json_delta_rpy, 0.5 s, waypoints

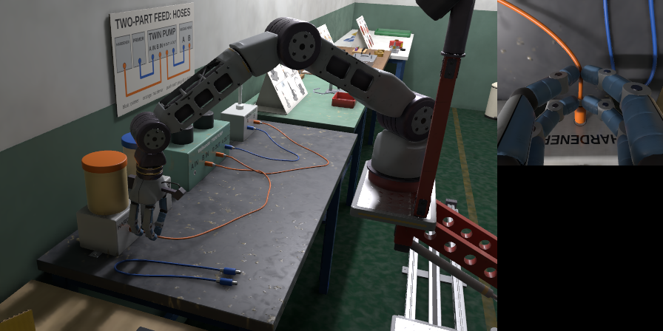R 812 476 58, 7 0 -100, -1 100 0, 1, tips 18 -8 148, 18 9 148, -18 9 146, -18 -9 146. Base. Camera 282 1323 654, 29 -87 -39, -94 -33 4

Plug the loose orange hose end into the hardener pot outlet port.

{"arm": {"position": {"x": 3.1, "y": -0.9, "z": 0.0}, "rotation": {"roll": 0.1, "pitch": -0.3, "yaw": 0.0}, "grip": 0.00, "thumb": {"thumb_x": 0.0, "thumb_y": 12.1, "thumb_z": -5.9}, "index": {"index_x": 0.0, "index_y": -17.2, "index_z": -7.5}, "middle": {"middle_x": 0.0, "middle_y": -12.5, "middle_z": -5.3}, "ring": {"ring_x": 0.0, "ring_y": 12.4, "ring_z": -5.4}}, "base": {"forward": 0.0, "left": -0.2, "turn_left": 0.0}}
